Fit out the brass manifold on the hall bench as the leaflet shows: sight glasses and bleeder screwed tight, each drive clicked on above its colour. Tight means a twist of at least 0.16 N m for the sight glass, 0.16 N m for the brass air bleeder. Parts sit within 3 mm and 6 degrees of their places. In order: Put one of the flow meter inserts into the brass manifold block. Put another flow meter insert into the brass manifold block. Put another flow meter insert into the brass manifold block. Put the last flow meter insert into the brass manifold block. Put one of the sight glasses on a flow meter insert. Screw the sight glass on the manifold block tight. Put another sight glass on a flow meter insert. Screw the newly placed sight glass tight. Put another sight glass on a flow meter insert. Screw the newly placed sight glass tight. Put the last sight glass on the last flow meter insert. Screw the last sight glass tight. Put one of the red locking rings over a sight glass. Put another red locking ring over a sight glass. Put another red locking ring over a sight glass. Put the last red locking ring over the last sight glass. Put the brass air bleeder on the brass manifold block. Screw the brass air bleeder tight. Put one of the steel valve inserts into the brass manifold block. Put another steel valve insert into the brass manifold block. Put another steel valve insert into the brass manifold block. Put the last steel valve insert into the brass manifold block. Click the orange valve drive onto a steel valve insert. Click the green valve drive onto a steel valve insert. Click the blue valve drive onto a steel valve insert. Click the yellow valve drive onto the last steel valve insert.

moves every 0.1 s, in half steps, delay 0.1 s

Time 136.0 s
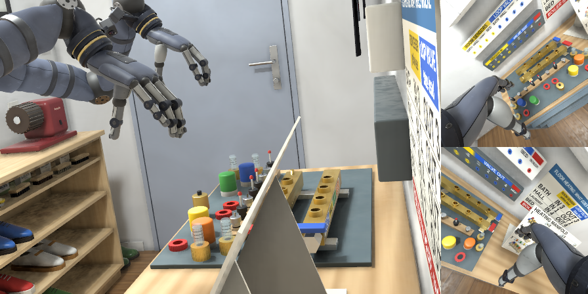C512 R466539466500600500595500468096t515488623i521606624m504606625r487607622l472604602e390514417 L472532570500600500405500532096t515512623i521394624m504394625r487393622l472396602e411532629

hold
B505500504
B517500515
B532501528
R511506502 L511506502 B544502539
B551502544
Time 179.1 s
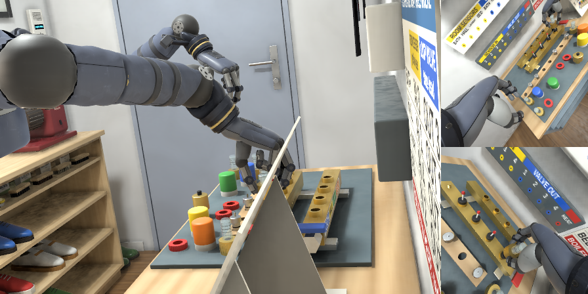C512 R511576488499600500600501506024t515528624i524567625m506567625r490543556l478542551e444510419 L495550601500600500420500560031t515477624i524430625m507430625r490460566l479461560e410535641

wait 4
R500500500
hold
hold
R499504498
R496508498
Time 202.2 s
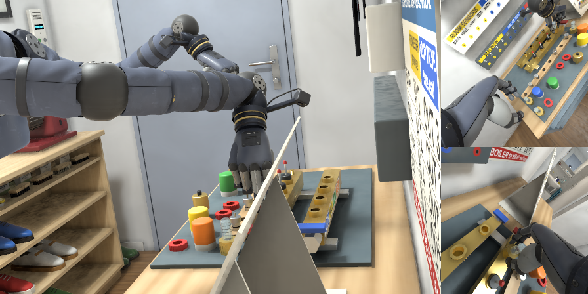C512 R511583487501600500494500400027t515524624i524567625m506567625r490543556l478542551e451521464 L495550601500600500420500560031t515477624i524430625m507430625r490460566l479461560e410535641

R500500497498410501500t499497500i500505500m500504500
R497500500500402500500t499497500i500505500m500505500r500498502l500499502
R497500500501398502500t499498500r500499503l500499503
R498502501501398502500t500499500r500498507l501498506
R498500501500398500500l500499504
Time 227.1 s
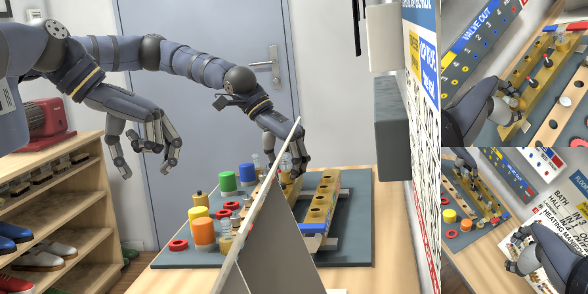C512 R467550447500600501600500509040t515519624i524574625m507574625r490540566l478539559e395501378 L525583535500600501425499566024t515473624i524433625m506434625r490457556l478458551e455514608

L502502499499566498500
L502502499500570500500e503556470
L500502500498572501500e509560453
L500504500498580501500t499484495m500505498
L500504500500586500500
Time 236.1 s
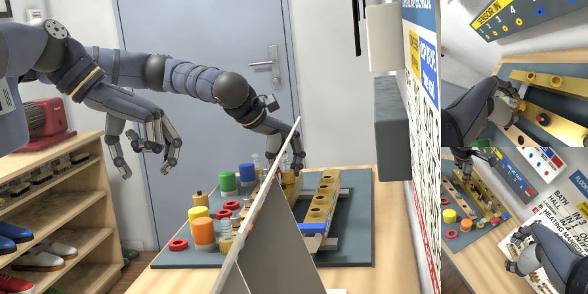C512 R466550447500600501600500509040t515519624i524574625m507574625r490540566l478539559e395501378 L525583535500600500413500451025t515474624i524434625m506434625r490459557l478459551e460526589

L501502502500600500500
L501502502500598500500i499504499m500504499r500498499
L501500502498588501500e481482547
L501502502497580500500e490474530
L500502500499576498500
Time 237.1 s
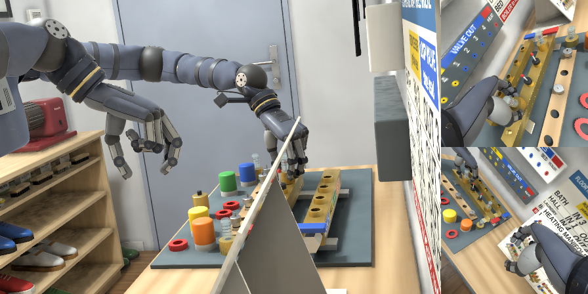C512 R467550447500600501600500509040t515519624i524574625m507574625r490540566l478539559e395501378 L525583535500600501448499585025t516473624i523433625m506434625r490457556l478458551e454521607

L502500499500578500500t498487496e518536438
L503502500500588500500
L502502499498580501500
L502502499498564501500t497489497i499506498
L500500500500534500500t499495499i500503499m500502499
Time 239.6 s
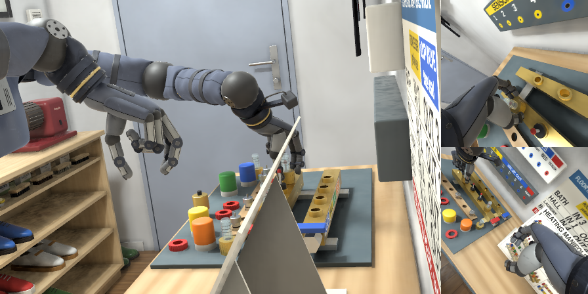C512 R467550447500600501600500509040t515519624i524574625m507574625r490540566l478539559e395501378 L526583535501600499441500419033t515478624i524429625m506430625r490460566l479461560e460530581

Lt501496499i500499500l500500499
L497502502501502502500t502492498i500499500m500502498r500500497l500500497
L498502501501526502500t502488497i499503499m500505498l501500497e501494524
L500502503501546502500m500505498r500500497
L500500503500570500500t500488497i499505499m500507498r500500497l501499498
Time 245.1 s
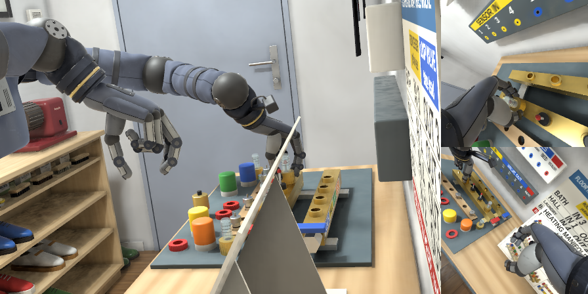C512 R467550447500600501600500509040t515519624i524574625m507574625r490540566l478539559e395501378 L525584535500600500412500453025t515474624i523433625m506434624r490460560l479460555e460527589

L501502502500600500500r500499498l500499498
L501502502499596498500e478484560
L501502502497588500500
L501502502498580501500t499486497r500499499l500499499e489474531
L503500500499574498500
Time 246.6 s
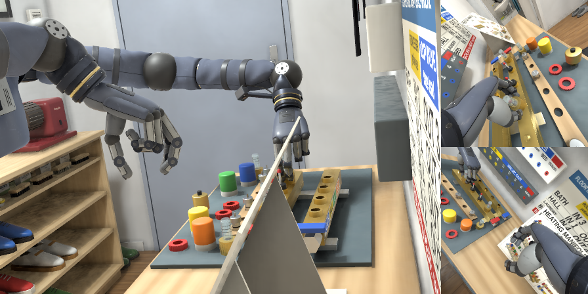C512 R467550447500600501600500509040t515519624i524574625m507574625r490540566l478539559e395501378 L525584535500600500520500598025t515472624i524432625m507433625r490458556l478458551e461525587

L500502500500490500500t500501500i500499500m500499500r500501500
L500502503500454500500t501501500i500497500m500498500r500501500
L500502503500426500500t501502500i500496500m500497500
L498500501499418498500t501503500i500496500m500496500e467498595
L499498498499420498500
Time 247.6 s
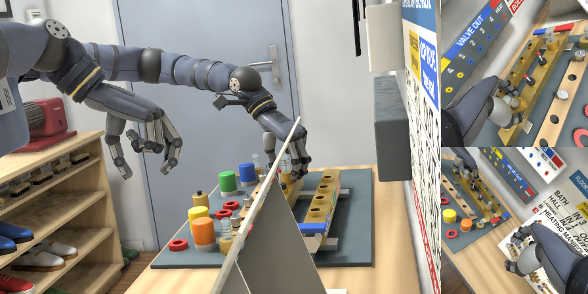C512 R467550447500600501600500509040t515519624i524574625m507574625r490540566l478539559e395501378 L525584535500600500426500568036t515479624i524427625m507427625r490460560l478460553e453522608

L501498502500426500500r500500502l500500502
L502500499500422500500m500499500r500500502l500500502
L502500499500410500500r500500502
L502500499500400500500r500500502
L502500499500398500500r500500502l501500502e529514423
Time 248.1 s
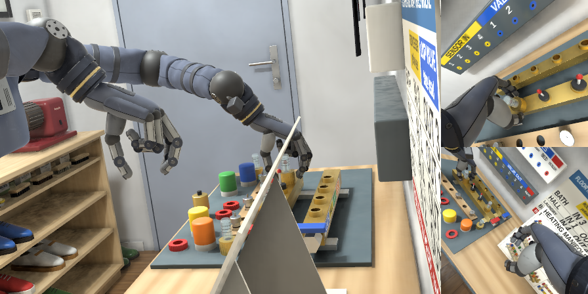C512 R467550447500600501600500509040t515519624i524574625m507574625r490540566l478539559e395501378 L525584536500600499400500497038t515479624i524427625m507426625r490460564l478460558e455523604

L502500499501398502500r500500502
L500500500503398500500
L497502500503404500500t500495500i500505500m500506500l500501501
L497500500501422502500i500506500e513504418
L497502500501446504500t500495500i499502500m499502500r500500499l500500499
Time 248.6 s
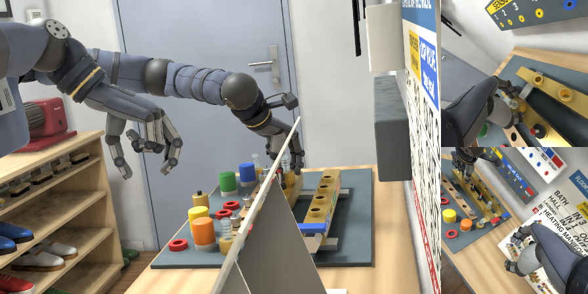C512 R467550447500600501600500509040t515519624i524574625m507574625r490540566l478539559e395501378 L525584535501600499443500418032t515477624i524430625m507429625r490460566l479461560e461528581

L497500500501474502500t501490498i499503499m499503499r500500497l501500497
Lt502486497i499505499m500504498
Lr500500497l501500497
L501500502t501487497i500506499m500506499r500500497
Li500506499r500500497l501500498
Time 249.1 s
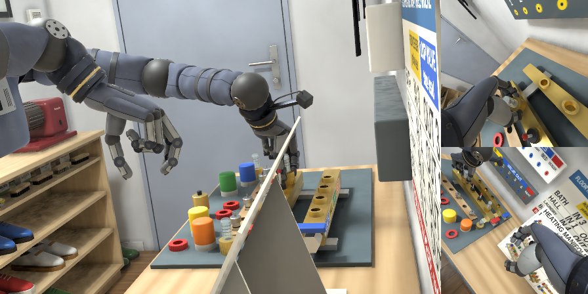C512 R467550447500600501600500509040t515519624i524574625m507574625r490540566l478539559e395501378 L525584535500600500458500409026t515473624i523433625m506432624r490460562l479461556e462528573

Lr500500497l500500498
Lm500505498l500500498
L501500502500502500500r500499497l500500498
L501500502500512500500
L501500502500528500500t502486496l500499499
L500500503500548500500
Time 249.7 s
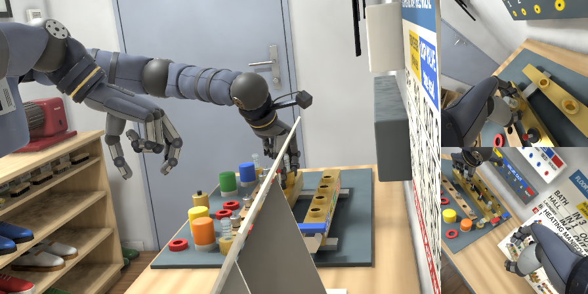C512 R467550447500600501600500509040t515519624i524574625m507574625r490540566l478539559e395501378 L525584535500600500454500411025t515474624i524434625m506433625r490460558l479461553e462528574

L500500503498574501500r500499499l500499499e493490573
L500500503498592501500
L500500503500596500500
L500500503500598500500t499487497r499499499l500499499e476484584
L501500502500598500500
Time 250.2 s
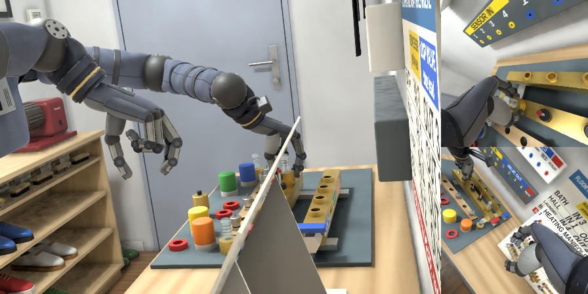C512 R467550447500600501600500509040t515519624i524574625m507574625r490540566l478539559e395501378 L525584535500600500408500461025t517473624i524434625m506433624r490459557l478460552e459526594

L501500502497596500500
L501500502497588500500e482480546
L501502502499580498500
L501500502500574500500t497487497r500499500e496480515
L501500502498568501500
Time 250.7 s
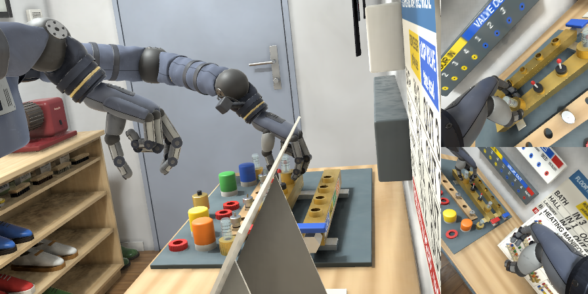C512 R467550447500600501600500509040t515519624i524574625m507574625r490540566l478539559e395501378 L525584535500600501411500545024t517473624i524434625m506433625r490458556l478459551e454521608

L504500502497566500500
L504502502497566500500
L504502502500568500500
L504500502500570500500
L504502502500578500500
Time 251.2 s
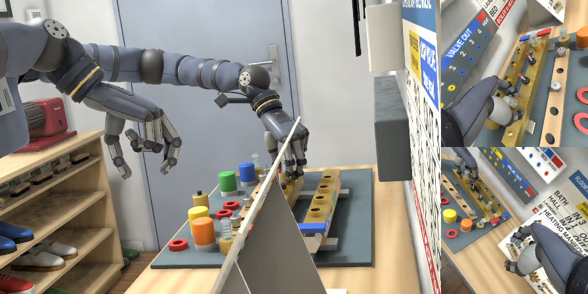C512 R466550447501600501600499509040t515519624i524574625m507574625r490540566l478539559e395501378 L525584535500600501455499589024t516472624i524433625m506432625r490457556l478459551e455523605

L503502500500588500500
L504500499498580501500
L504500499498562501500
L503500498500538500500
L502500499t496489496i499507498
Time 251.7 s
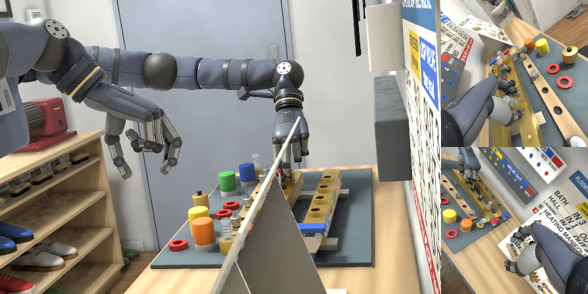C512 R467550447500600501600499509040t515519624i524574625m507574625r490540566l478539559e395501378 L525584535500600500524500597024t517472624i524433625m506432625r490457556l478459551e462525583

hold
hold
hold
L504500499500490500500t498490498i499505499
L504500499499474498500t499495499i499502499m500502499
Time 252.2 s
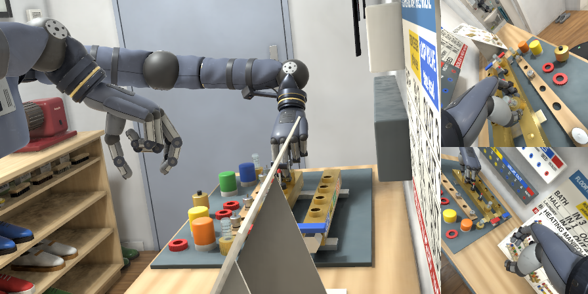C512 R467550447500600501600500509040t515519624i524574625m507574625r490540566l478539559e395501378 L525584535500600500530500595024t515472624i524434625m506432625r490457556l478459551e462524580

L504500499499450498500t501500500i500499500m500499500
L503502500500428500500t500501500i500498500m500498500e470504596
L503500500498420501500t499503500i500497500m500497500
L502500499497422500500t499504500i500497500m500496500
L499500498499424498500m500498500
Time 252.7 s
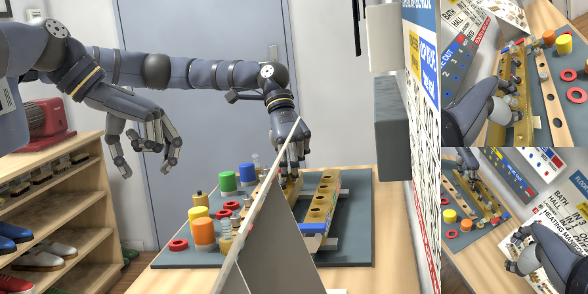C512 R467550447500600501600500509040t515519624i524574625m507574625r490540566l478539559e395501378 L525584536500600501480499598029t516474624i525430625m507429625r490457556l478459551e457525599

L498498497499428498500t500503500i500497500r500500503l500501503
L498498497497432500500i499498500r500501504
L497500500498432501500t500502500l501502506
L500500500501430502500m500499500r500502504l501500503
L502500499500426500500r500502504l500500503
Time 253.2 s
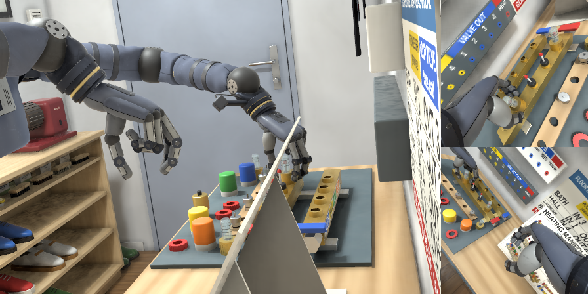C512 R467550447500600501600500509040t515519624i524574625m507574625r490540566l478539559e395501378 L525584535500600500423500564036t515478624i524427625m507427625r490458560l478460555e453521609

L502500499500422500500r500502504l500500502
L500500500500412500500r500500502
L500500500500404500500r500500502l501500501
L502500499502400499500t500501500l501500501e527514427
L502502499503398500500r500500501
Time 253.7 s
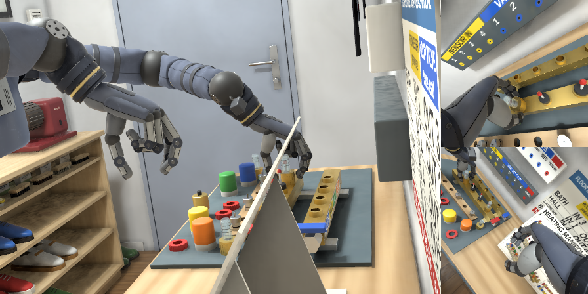C512 R467550447500600501600500509040t515519624i524574625m507574625r490540566l478539559e395501378 L525584535500600499401500490037t515479624i524427625m507426625r490460565l478460558e456524601

L499500498501398502500l500501501
L497500500501404502500t500495500i500505500m500505500e519510406
L498500501501424502500t500489500i500511500m500511500
L498500501501450502500t500499500i499500500m499500500
L498502501501478502500t501496499i500499499m500499499r500499499l500500499
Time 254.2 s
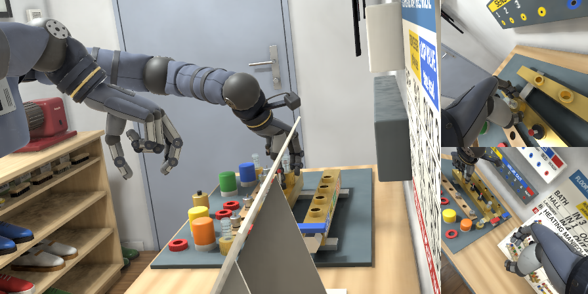C512 R467550447500600501600500509040t515519624i524574625m507574625r490540566l478539559e395501378 L525584535501600499444500417029t515476624i524432625m507432625r490460566l479461559e462527578

L498502501501502502500t501492498i499500499m500501499r500500497l501500497
L498500501501526502500t501490498i500504499r500500497
L501500502500548500500t501490498m500504499r500500497l501499497
L502500503500572500500i500504500r500500497l501499497e492488572
L500500503500588500500r500500497
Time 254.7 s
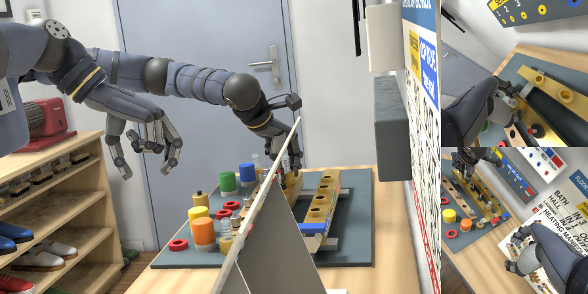C512 R467550447500600501600500509040t515519624i524574625m507574625r490540566l478539559e395501378 L525584535500600500437500423026t515474624i523433624m506432624r490460562l479461556e461527581

L500500503498594501500t500490498r500500497l500500498
L501500502498596501500t500489498i499504499m500504500r500499497l500500498e476484581
L501500502500596500500
L500500503500594500500r500499498l500499498
L500500503497588500500m500503499
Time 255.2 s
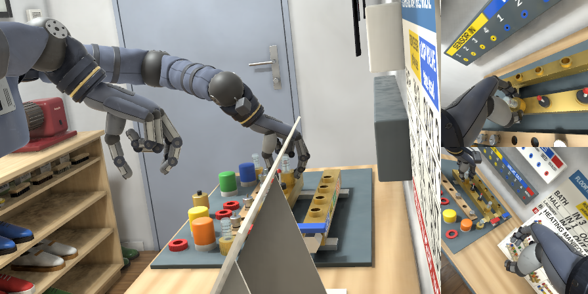C512 R467550447500600501600499509040t515519624i524574625m507574625r490540566l478539559e395501378 L525584535499600501400499507026t516474624i523433625m506433625r490459558l479460552e455523604

L502502503497582500500e490476530
L501500502499576498500t499490497r499499499l500499499
L501500502499570498500
L503500500498566501500
L503500500498560501500t497490498i500505499r500498500
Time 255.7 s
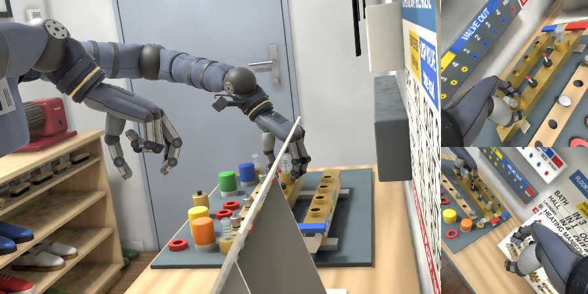C512 R467550447500600501600500509040t515519624i524574625m507574625r490540566l478539559e395501378 L525584535500600501426500567025t517473624i523433625m506433625r490458556l478459551e454520608

L502500499499550498500
L500500500499532498500
Lt494490497
hold
hold
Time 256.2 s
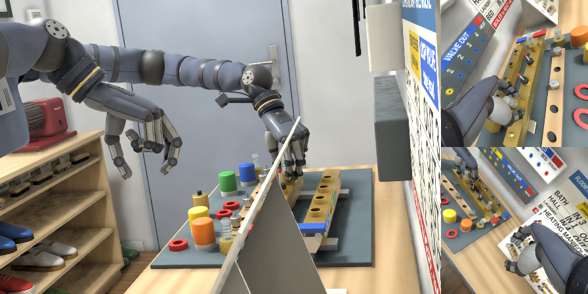C512 R467550447500600501600500509040t515519624i524574625m507574625r490540566l478539559e395501378 L525584535500600500455500589024t518473624i524433625m506433625r490457556l478458551e454523605

L503500500500504500500t494488497i499506499m500505498l500500501
L503502500500510500500t495479493i499510497m500509496r500501501
L503500500500520500500t496473490i499513496m500512495r500501500
L503500500500530500500t496472490
L503500500500542500500t495472489i498514496m500513495
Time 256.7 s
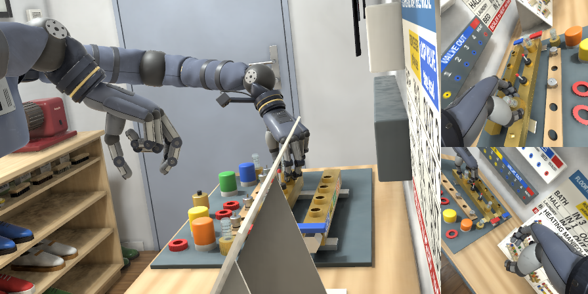C512 R466550447500600501600499509040t515519624i524574625m507574625r490540566l478539559e395501378 L525584535500600500462500593023t518472624i524434625m506433624r490457557l478458551e455524604

L503500500500554500500r500499499
L503500500500560500500l501500499
L502500499500558500500
L502500499500550500500t491473489i498515495
L502500499500538500500
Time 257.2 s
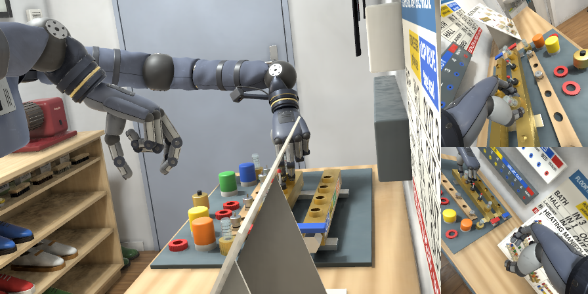C512 R467550447500600501600500509040t515519624i524574625m507574625r490540566l478539559e395501378 L525584535500600500508500600021t522471624i524434625m506434624r490457556l478458551e460526590

L500500500500522500500t486473489m500511496
hold
Lt483473489
hold
hold
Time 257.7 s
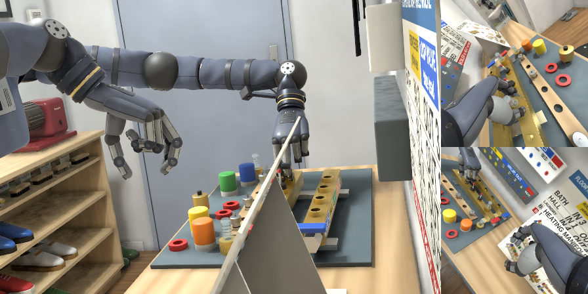C512 R467550447500600501600500509040t515519624i524574625m507574625r490540566l478539559e395501378 L525584535500600500525500597021t524470623i523434625m505435624r490457556l478459550e462525582

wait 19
Lt483473488i500515495m501510496
hold
hold
Li498513496
hold
Lt490479492i499510497m500508497
Lt495493498i500504499m500503499
L500500500500502500500t500501500i500499500m500499500
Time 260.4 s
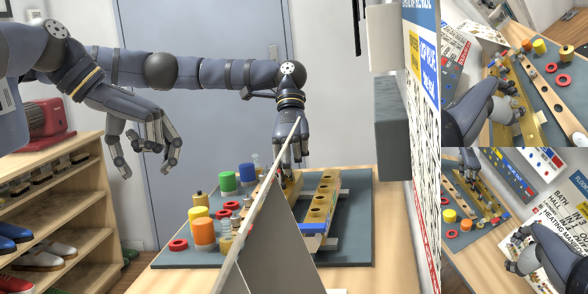C512 R467550447500600501600500509040t515519624i524574625m507574625r490540566l478539559e395501378 L525584535500600500525500597021t525470623i525433625m505435624r490457556l478459550e462525582

L500498500t499503500i500498500m500498500
L500494500t498503500i500497500m500496500
L499480498t498504500i500496500m500496500e502484506
L498464497500500500500t494509501i499494500m501493501r500502504l501502502
L499448498500492500500t491509501i499496500r500501503l500502505
L496442498500482500500t493505500r500502506l500501504
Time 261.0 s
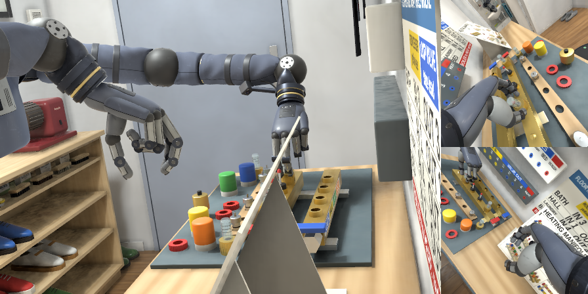C512 R467550447500600501600500509040t515519624i524574625m507574625r490540566l478539559e395501378 L525580535500600500525500597033t523477624i525427625m505429625r490457557l479459551e462522584

L494448495500472500500t496501500r500501504l500501506
L490464487498464501500r500500504
L487474480498462501500r500500502
L485480474500462500500r500500502e489486538
L481482469500462500500r500500502l500500501e489478536
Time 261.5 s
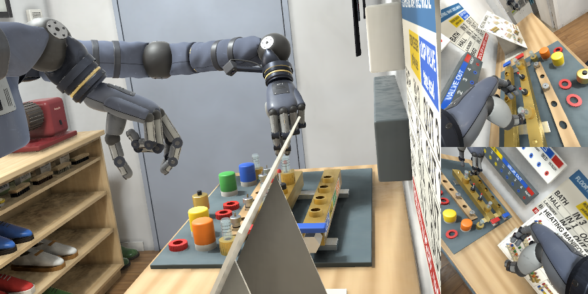C512 R467550447500600501600500509040t515519624i524574625m507574625r490540566l478539559e395501378 L523568532500600500498500600041t516482624i524425625m506426625r490459564l478461559e459518597

L480484467500462500500t499500500m500499500r500500502
L480488467500464500500r500501501
L481490469498464501500
L481492469498462501500
L480494467500462500500i500499500
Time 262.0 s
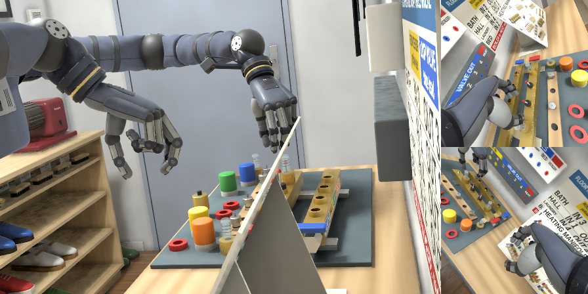C512 R467550447500600501600500509040t515519624i524574625m507574625r490540566l478539559e395501378 L518564523500600500463500593041t515482624i524425625m506425625r490460566l478461560e457513604

L480496467500462500500
L482496466500462500500
L482496466500462500500
L480498467500462500500
L480502467500462500500
